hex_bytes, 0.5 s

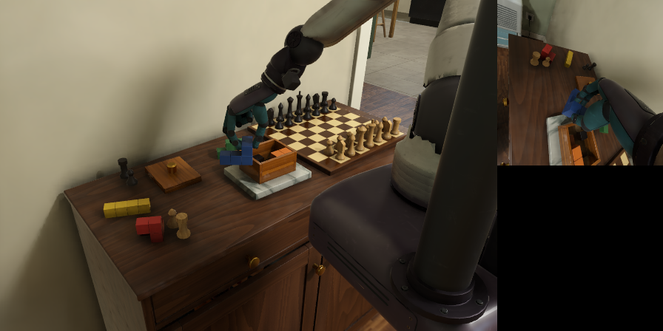R -7 402 780, 0 100 0, -100 0 4, 19, tips 15 29 124, 24 62 125, 6 63 125, -11 43 56, -22 42 51. Base. Camera 537, 0 51 86, 100 1 0

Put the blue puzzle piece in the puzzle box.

72374681F816808C60F4F800800800800800800800800800800800800800800800800800800
